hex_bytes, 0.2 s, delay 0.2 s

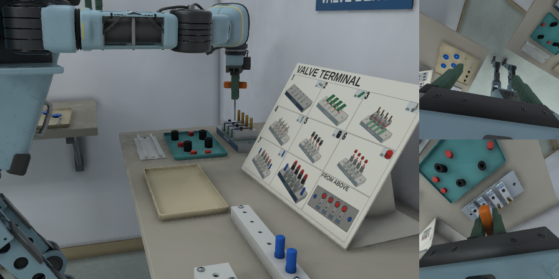R 76 233 1286, 0 100 0, 15 0 99, 15. L -385 -10 1492, 0 100 0, 50 0 -87, 110. Base. Camera 381, 0 28 96, 100 1 0

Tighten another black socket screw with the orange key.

8107C77F78017FB27DFFF800800800800800800000800800800
